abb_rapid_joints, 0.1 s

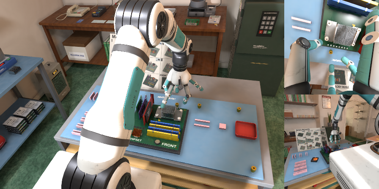R joints 8 44 87 2 54 -57, 643 -69 110, -7 4 -100, 67 75 -2, 72, tips 0 -51 147, 113 -37 129, 22 31 147, -25 34 147, -113 -37 129. Torso joints 751. Base. Camera -115 -197 792, 70 28 -65, 29 -95 -10
MoveAbsJ [7.6,43.9,86.8,2.3,53.8,-57.3], vmax, fine, tool0;
g_MoveTo 71.8;
Set_thumb [0.0,-51.4,146.7];
Set_index [112.6,-36.7,129.1];
Set_middle [22.5,30.8,146.9];
Set_ring [-24.9,34.1,147.2];
Set_little [-113.0,-36.6,128.9];
Set_torso [751.3];
Set_base [0.0,0.0,0.0];

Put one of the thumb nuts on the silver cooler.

MoveAbsJ [6.8,47.1,82.2,1.2,56.5,-68.1], vmax, fine, tool0;
g_MoveTo 51.5;
Set_thumb [0.0,-40.4,146.7];
Set_index [112.7,-36.8,129.0];
Set_middle [15.5,20.7,146.9];
Set_ring [-17.9,24.1,147.2];
Set_little [-113.5,-37.3,128.5];
